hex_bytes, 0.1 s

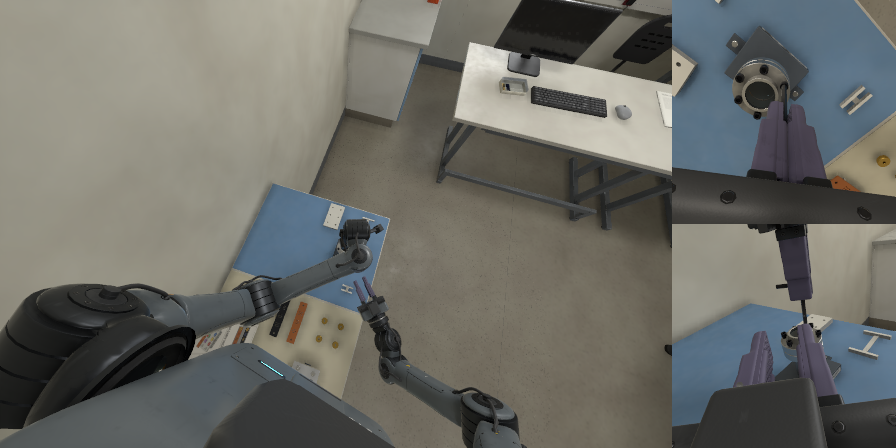R 88 832 68, -41 0 91, 91 0 41, 24. L 59 827 193, 0 100 0, 21 0 -98, 4. Base. Camera 1013, 0 94 33, 100 0 0

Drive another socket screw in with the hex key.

800800800800800800BF58008008007FF7FF943FFD800800800
